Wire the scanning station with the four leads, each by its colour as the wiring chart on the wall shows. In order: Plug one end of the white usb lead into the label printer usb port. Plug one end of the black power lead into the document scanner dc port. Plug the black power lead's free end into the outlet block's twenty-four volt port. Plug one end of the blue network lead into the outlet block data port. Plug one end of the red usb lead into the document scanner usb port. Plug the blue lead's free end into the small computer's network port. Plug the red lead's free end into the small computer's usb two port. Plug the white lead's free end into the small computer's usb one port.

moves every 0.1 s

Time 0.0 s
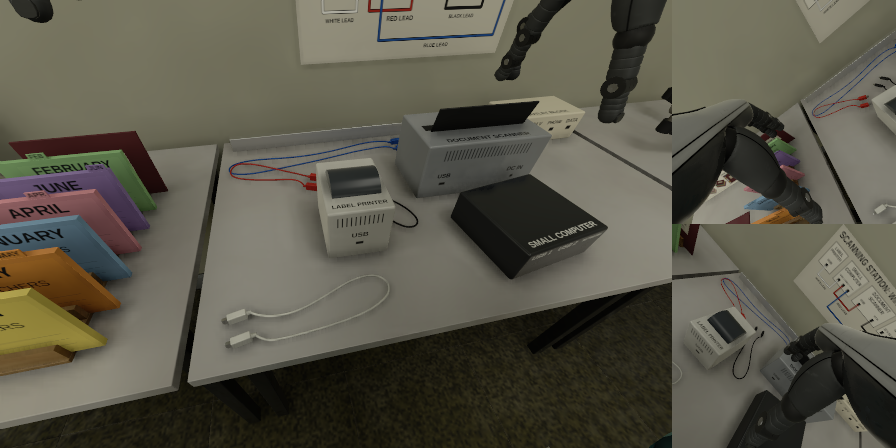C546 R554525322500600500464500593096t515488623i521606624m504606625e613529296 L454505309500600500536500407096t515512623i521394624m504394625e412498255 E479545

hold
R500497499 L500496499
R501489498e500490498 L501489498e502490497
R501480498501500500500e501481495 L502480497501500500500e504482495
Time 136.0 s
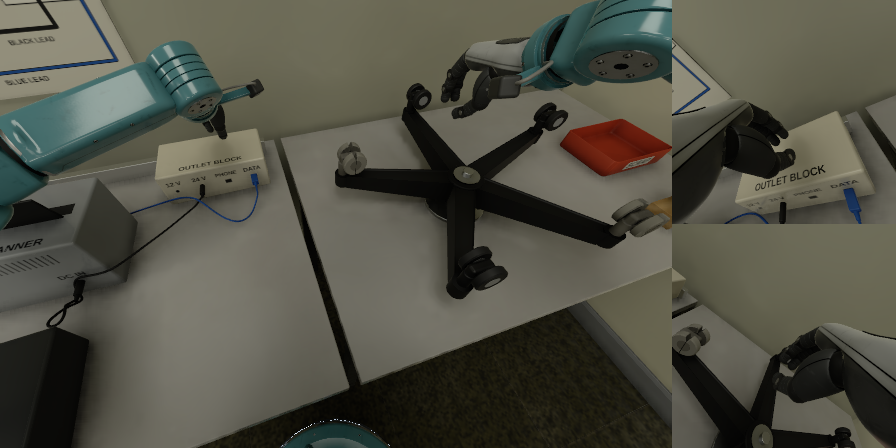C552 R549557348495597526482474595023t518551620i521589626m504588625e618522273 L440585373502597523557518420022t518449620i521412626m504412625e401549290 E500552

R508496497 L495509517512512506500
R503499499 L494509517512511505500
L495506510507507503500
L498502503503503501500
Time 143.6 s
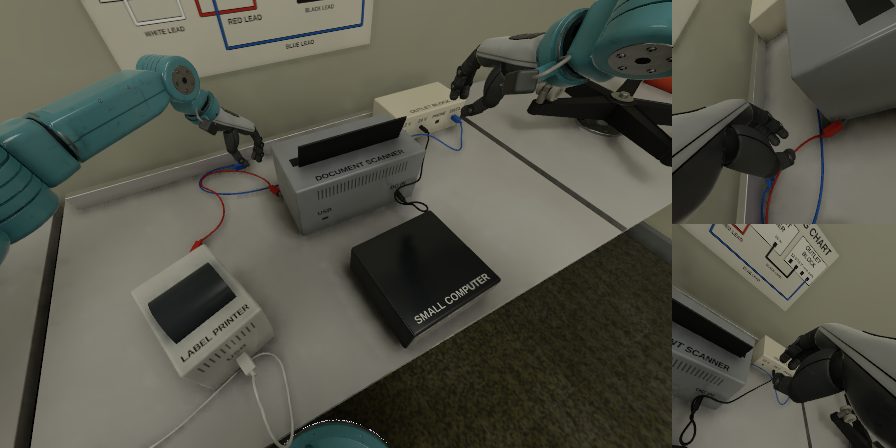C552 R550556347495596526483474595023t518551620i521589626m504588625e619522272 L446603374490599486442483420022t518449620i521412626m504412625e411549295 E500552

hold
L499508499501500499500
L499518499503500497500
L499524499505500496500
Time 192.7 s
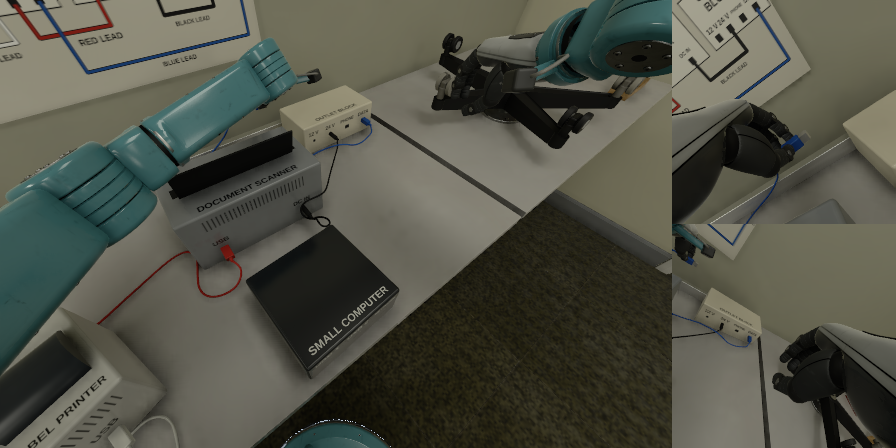C552 R551557348496597525483474595023t518551620i521589625m504589627e616522271 L457582394490593536561534428003t520445618i526424627m504429625e431554298 E500552

B528457495
B523464496
B516474497
B509486498
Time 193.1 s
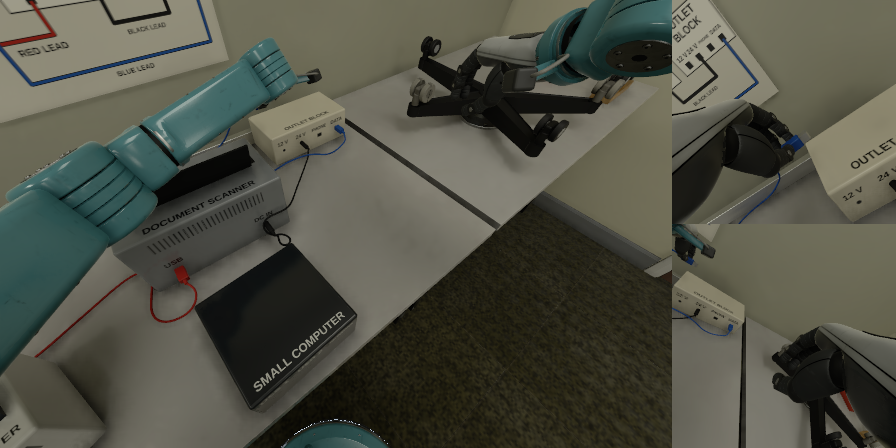C552 R551557348495597525483474595023t518551620i521589625m504589627e617522271 L457582394490593536561534428003t520445618i526424627m504429625e432554299 E500552

B502495500
B497494505
B494485510
B491474515
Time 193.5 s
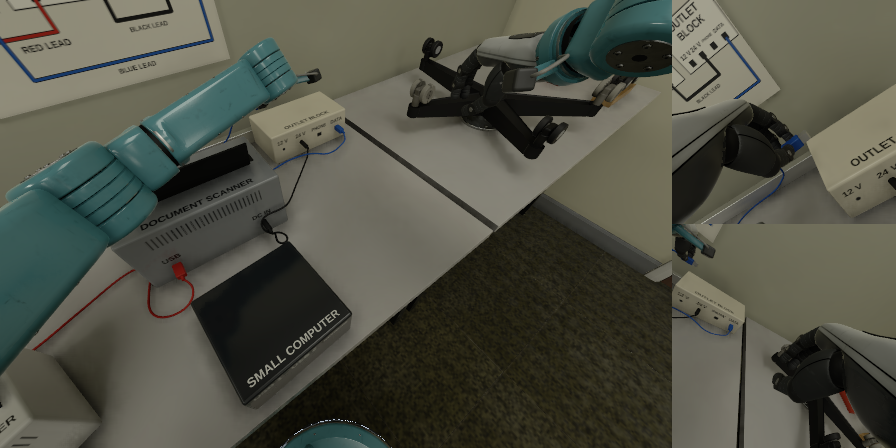C552 R551556348496597525483474595023t518551620i521589625m504589627e620522272 L457582394490593536561534429003t520445618i526424627m504429625e434554300 E500552

B489466520
B488459525
B486452528
B484446531
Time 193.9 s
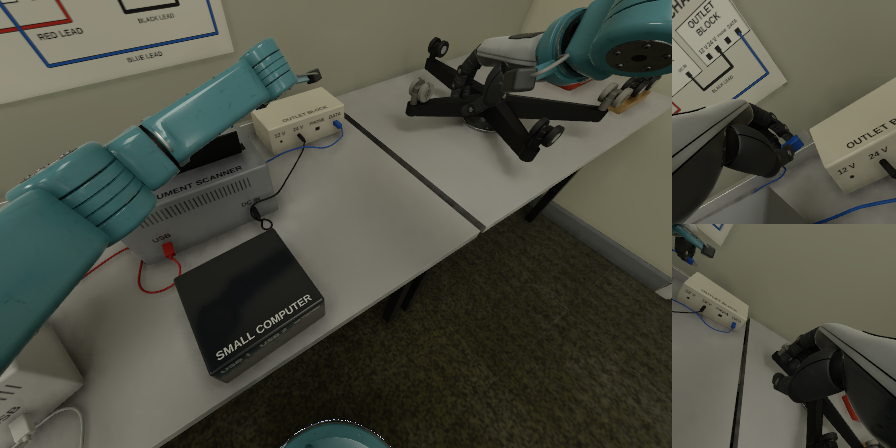C552 R551556348496597525483474595023t518551620i521589625m504589627e619522272 L457582394490593536561534428003t520445618i526424627m504429625e434554300 E500552

B483441534
B482438537
B481436539
B481435540
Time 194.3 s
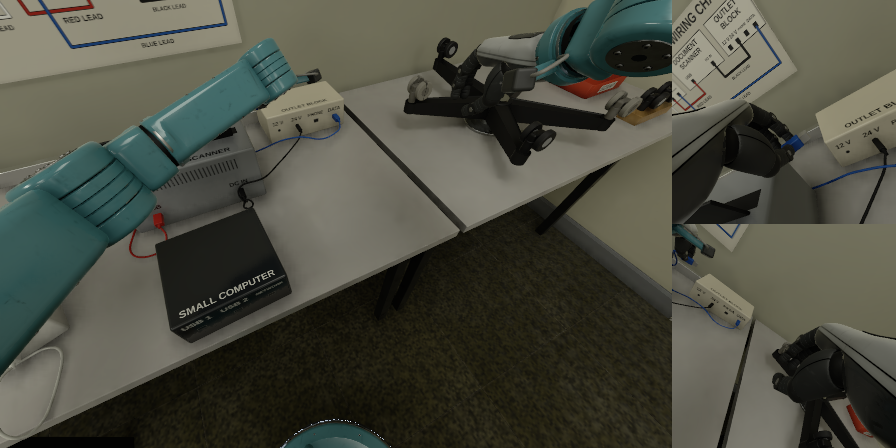C552 R551556348496597525483474595023t518551620i521589625m504589627e616522271 L457582394490593536561534428003t520445618i526424627m504429625e432554302 E500552

B481434539
B481435538
B481437537
B482441536
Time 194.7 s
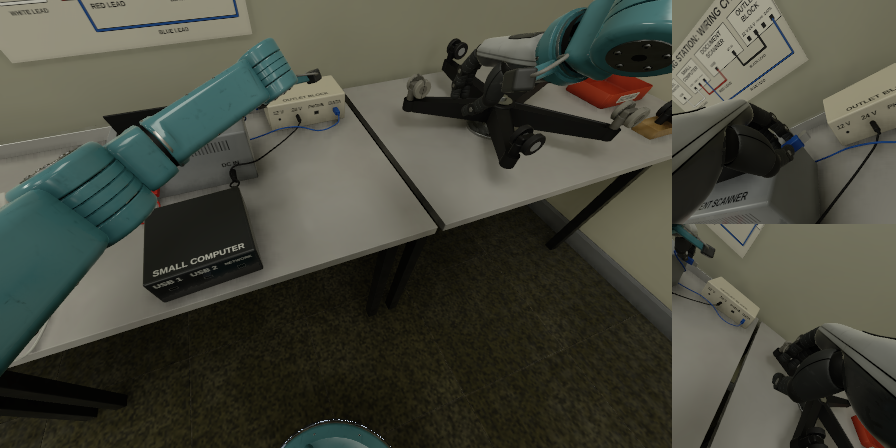C552 R551556348496597525483474595023t518551620i521589625m504589627e616522272 L457582394490593536561534428003t520445618i526424627m504429625e432554302 E500552

B484445533
B485451530
B487457526
B489464521
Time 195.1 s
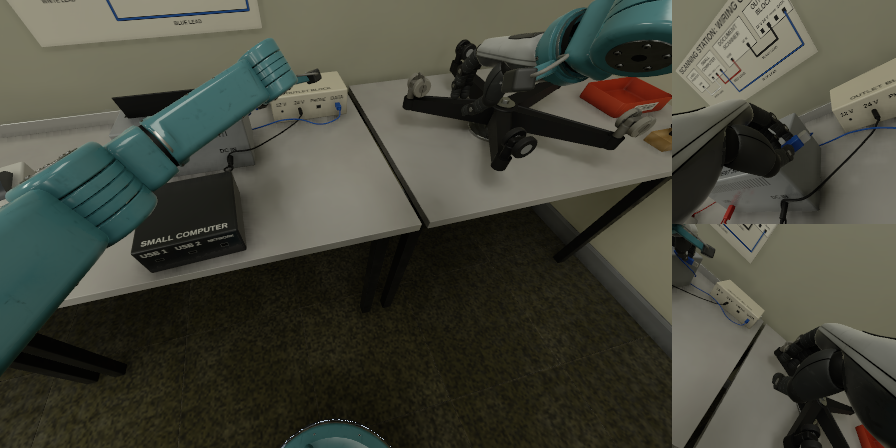C552 R551556348496597525483474595023t518551620i521589625m504589627e619522272 L457582394490593536561534428003t520445618i526424627m504429625e433554300 E500552

B491472517
B494481512
B496489507
hold
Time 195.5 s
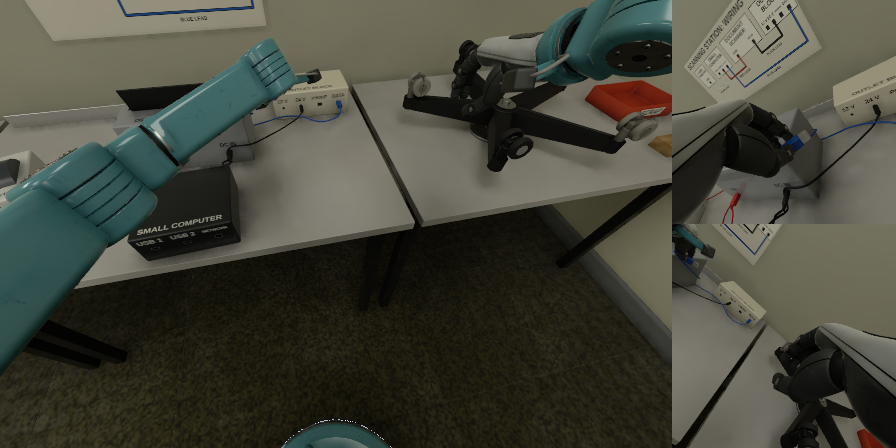C552 R551556348496597525483474595023t518551620i521589625m504589627e619522272 L457582394490593536561534429003t520445618i526424627m504429625e434554300 E500552

hold
hold
hold
hold
hold
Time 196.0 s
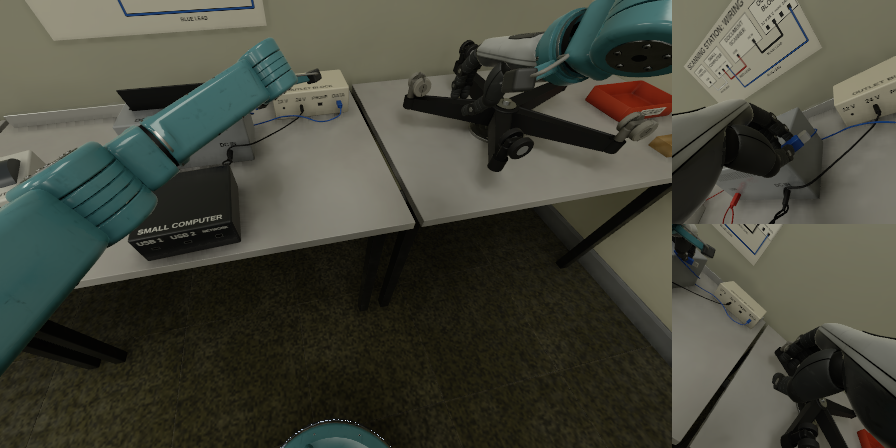C552 R551556348496597525483474595023t518551620i521589625m504589627e619522272 L457582394490593536561534428003t520445618i526424627m504429625e434554300 E500552

hold
R493502499500499500500 L501501493498499499500
R486505498500498500500 L503503485496497497500
R479508497500496500500 L503505476494494495500
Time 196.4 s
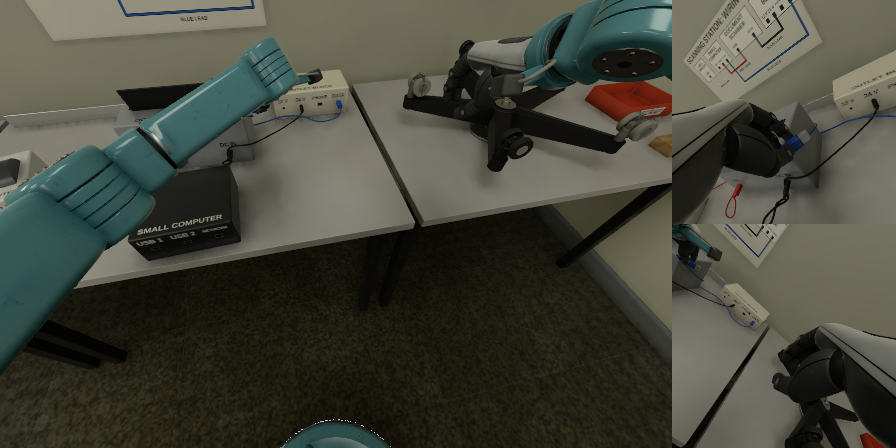C552 R547558347495597525481474595023t518551620i521589625m504589627e618522273 L458582390492594532564530429003t520445618i526424627m504429625e433555299 E500552

R474510497500495500500 L504506469492492493500
R469511497500494500500 L505506467490490491500
R465512496500492500500 L504505468489489490500
R463513496499491500500e483501517 L503506469489489489500
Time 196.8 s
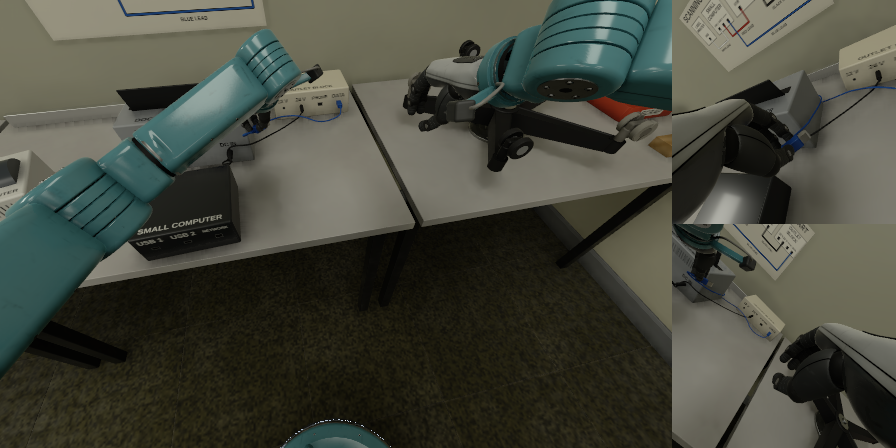C552 R534563346493597524472475592023t518551620i521589625m504589627e612523280 L460585376501598519576511436003t520445618i526424627m504429625e431559298 E500552

R463513496499490500500e483500516 L502506470490489488500
R463513496500489500500e481501516 L501505471490489488500
R463514495500489500500 L501505473490489488500e494506497
R463514495500488500500 L502505474491489487500e488500498
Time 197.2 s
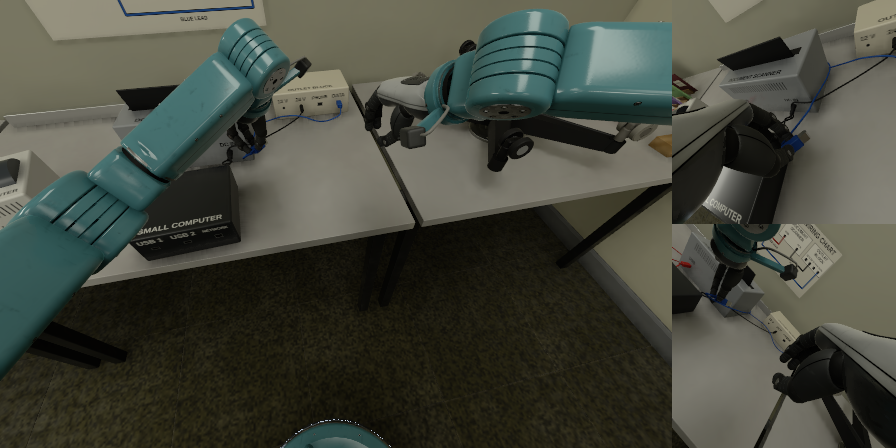C552 R517568344490597522457475587023t518551620i521589625m504589627e604524287 L461587363517598507585489449003t519445618i526424627m504429625e428562297 E500552

R462514495500488500500 L501505474492489486500e478493498
R462514496500488500500 L499504474493489486500e474491497
R462513496499487500500 L498504474494488486500e475494495
R463513496499487500500 L499504474494489486500t500497498e477501492
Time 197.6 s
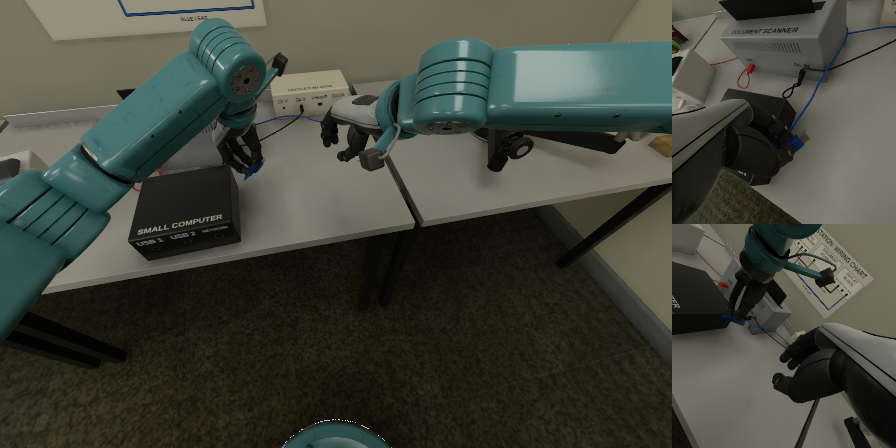C552 R501574342486597519442477578023t518551620i521589625m504589627e594526293 L462589352536593503588467466003t519445618i526424627m504429624e418560295 E500552

R463514496500487501500 L498505474494489486500t499494496e478507490
R463515496500487501500 L497506475495489485500t499491494e477510487
R463514495500487500500 L497506475496489485500t498485490e477514484
R463514495500488500500 L496506473497489485500t498480486m500510496e477518481
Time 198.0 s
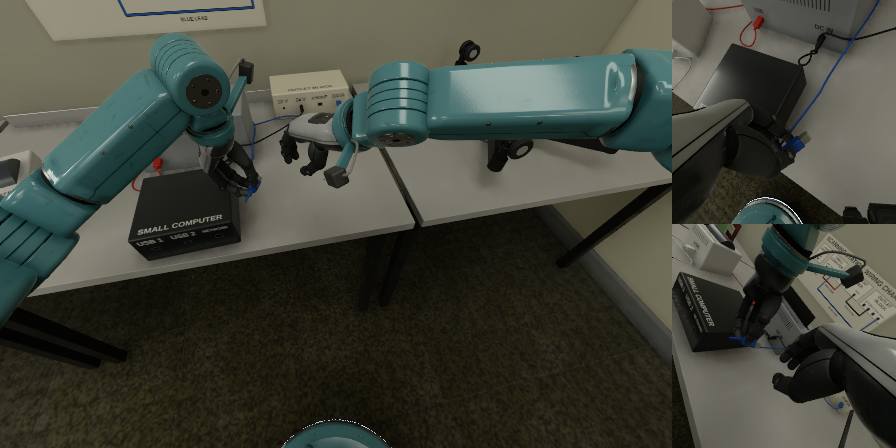C552 R485581340483597516428477565023t518551620i521589625m504589627e583529298 L461591341554584505583447482004t519447618i526426626m504431624e409564290 E500552

R463514496500488500500 L495506473498489485500t498477484
R463515496500489500500 L494505474499490485500
R463516496500490500500 L493505473499490485500
R463516496500490500500 L491506472500489485500
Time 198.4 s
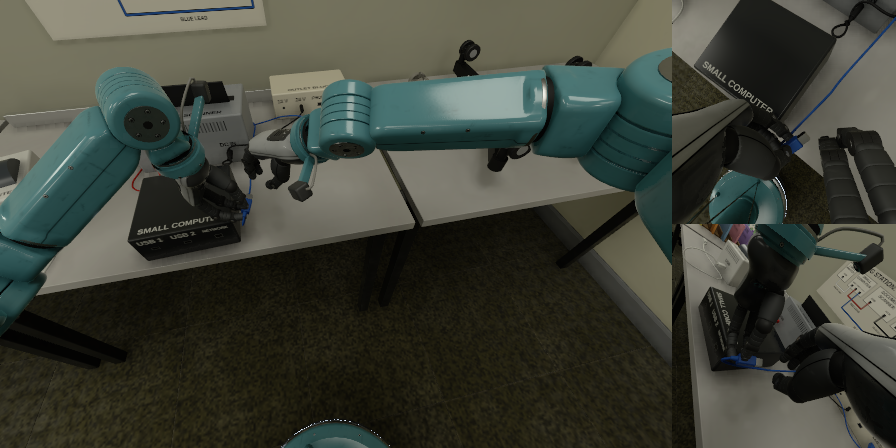C552 R469587338481597512418477553023t518551620i521589625m504589627e570533301 L459593330570570515571430495003t517444616i526425626m504427625e399572279 E500552

R464516497500491500500 L489506471501489485500
R467516496500492500500e468508501 L486506471502490485500
R470516496500493500500e472508499 L484508471502490485500
R474514497500495501500 L480511471503490485500
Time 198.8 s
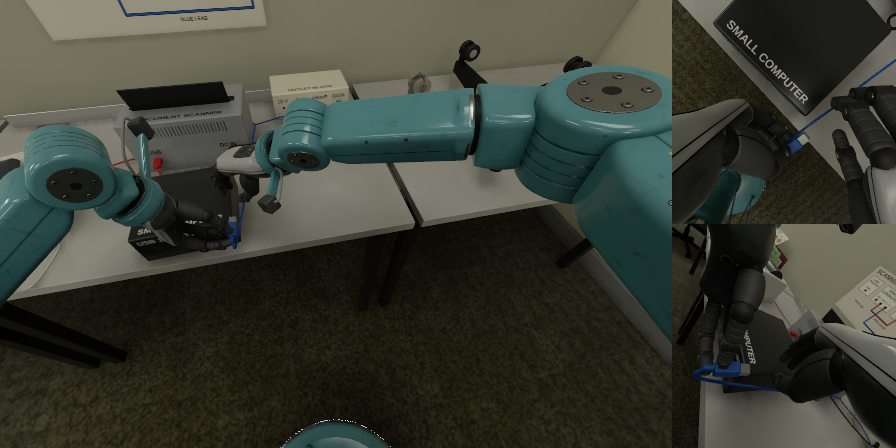C552 R455594336480597510413478543023t518551620i521589625m504589627e556537302 L454595318580552529554416502003t517444616i526425626m504427625e386578260 E500552

R477513497500496501500 L478514473503490486500
R481512498e483519497 L480519479503491488500
R485512499e486523497 L485525487503493490500
R490511500e491520497 L491526497502496494500
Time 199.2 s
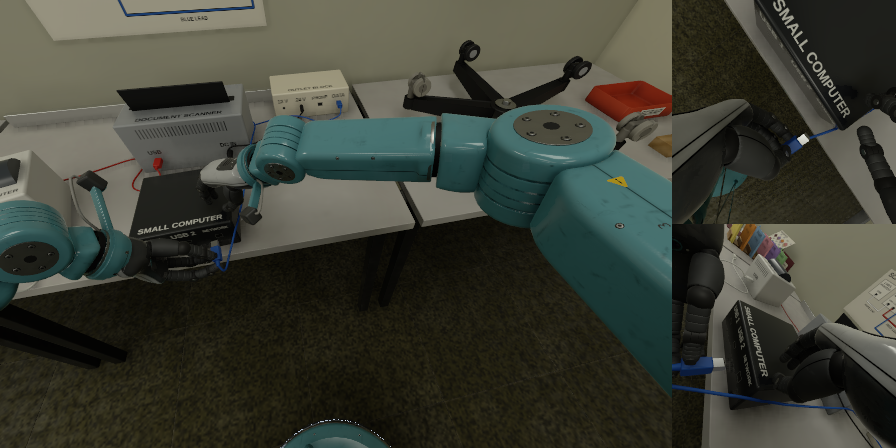C552 R449599335479597509412477541023t518551620i521589625m504589627e548544301 L447602311583538540540408504003t516443616i526425626m504427625e375575236 E500552

R494509499e493514498 L495522503501498498500
R497505500e497507498 L498513504
hold
R500500500
hold
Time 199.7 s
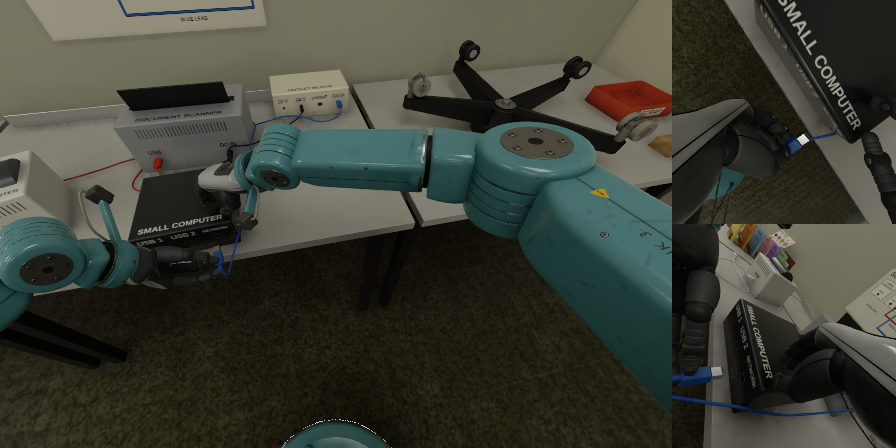C552 R447601335479597509412477541023t518551620i521589625m504589627e546548300 L445608313583536542538408503003t516443616i526424626m504427625e376577233 E500552

L500500500
hold
R500503500 L499500503497501500500
R500507500e500508499 L497501509492504501500
R500511500e500512498 L496502514488506501500
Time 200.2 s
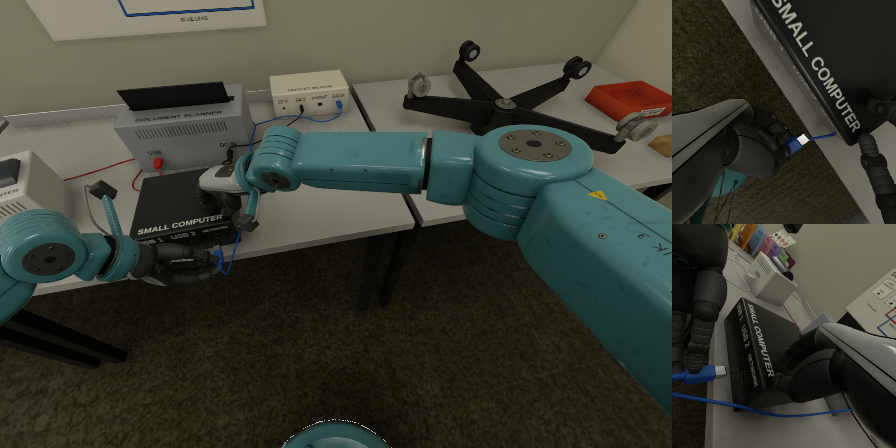C552 R447602335479597509412477541023t518551620i521589625m504589627e546550300 L445608314584539538539408507003t516443616i526424626m504427625e377577237 E500552

R501511500e500513498 L495501516486506502500
R500513500500500499500e499512497 L496501515489505502500
Rt499498501 L496501513
Rt499497501 L497501509
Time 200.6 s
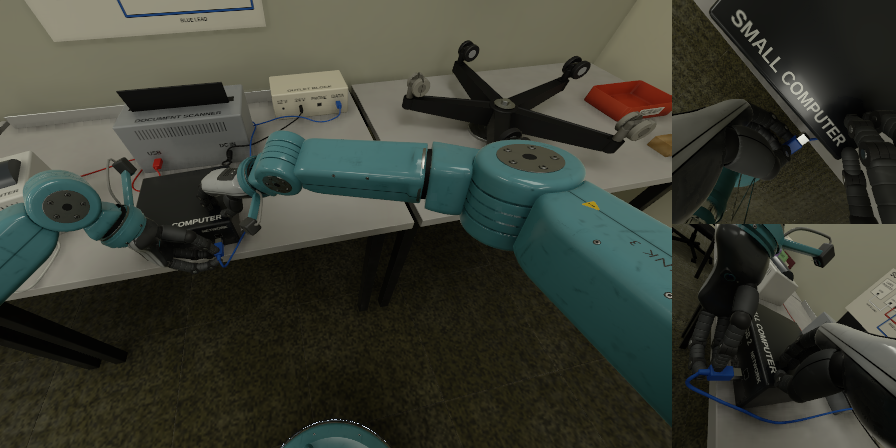C552 R447603335478597510412476541020t518554618i521589625m504589627e547553300 L443609319585545526542411518003t516443616i526424626m504427625e380579249 E500552

hold
Rt499496502
hold
R499510501t499495503
Rt499494504m500501500
Rt500494505 L498501502
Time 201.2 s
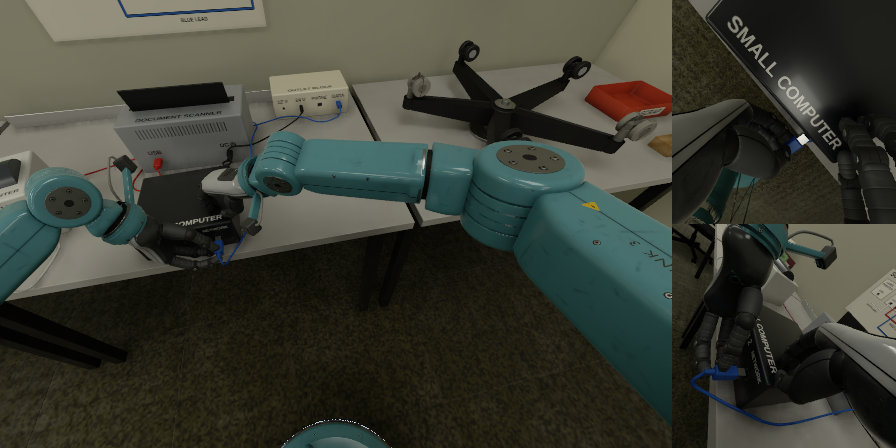C552 R447603335478597510412476541020t518554617i521589625m504589627e547553300 L443609321585545526542411518003t516443616i526424626m504427625e381579249 E500552

Rt500493505 L497502503
Rt500492506
Rt499491505
Rt499490505
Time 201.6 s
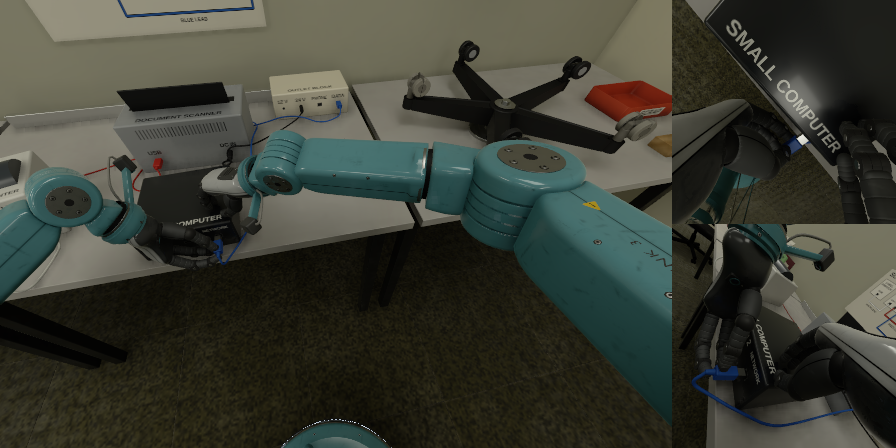C552 R447603336478597510412476541020t518554619i521589625m504590627e547553300 L442609321585545526542411518003t516443616i526424626m504427625e381579249 E500552

Rt498488505
Rt498487504
Rt498486504 L499501502499500500500
Rt498487503 L500501504498500501500
Rt498488503 L500501505
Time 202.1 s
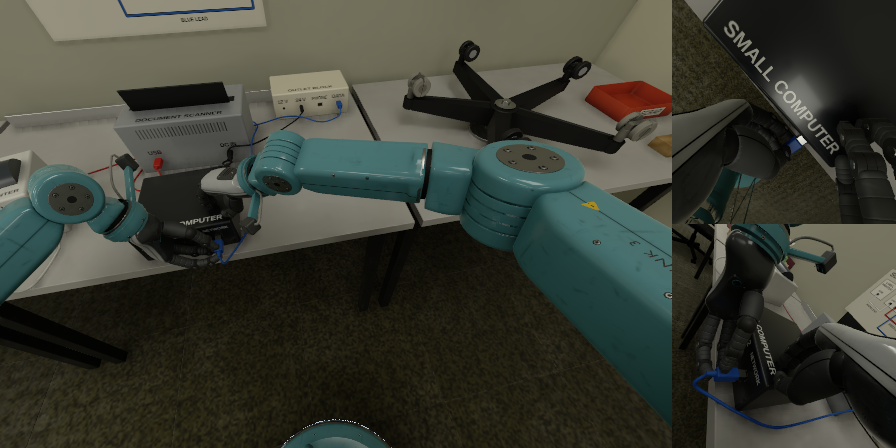C552 R447603335478597510412476541022t518552617i521589625m504590627e547553300 L443609322585546526542411519003t516443616i526424626m504427625e381579250 E500552

Rt498489503 L499501505
Rt499492504 L498501505
Rt499494505m500501501 L498500506
Rt499497505
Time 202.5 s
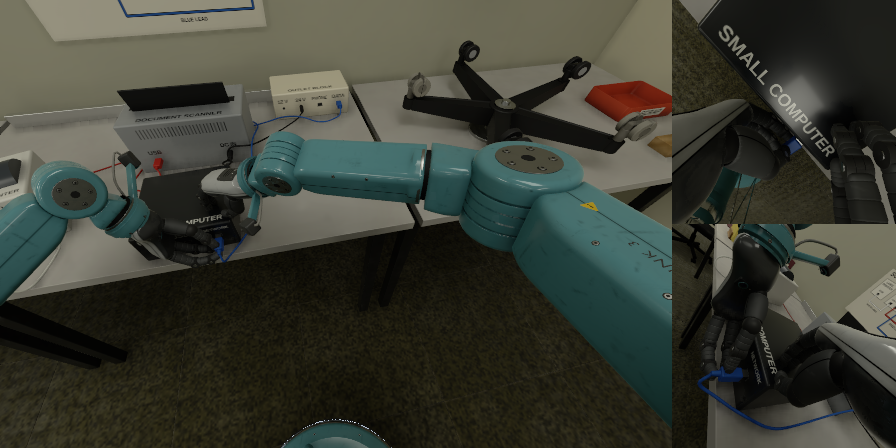C552 R447604336478597510412476541022t518552616i521589625m504590627e547553300 L442609323585546525543412519003t516443616i526424626m504427625e382579252 E500552

Rt500502504m500501501
Rt500503503m500501500 L498501504
Rt500500503
Rt500495504
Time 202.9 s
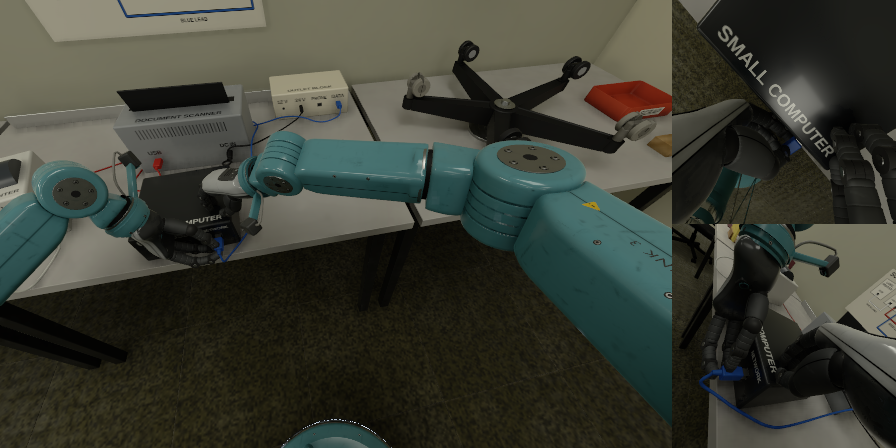C552 R447603336478597510412476541017t519558618i521589625m504592627e547553300 L442609323585547525543412520003t515443616i526424626m504427625e382579252 E500552

Rt499489504 L498500506500500500500
Rt498484505 L497500508499500500500
Rt499488502 L497500509499500499500
Rt499488502 L496500510499499499500
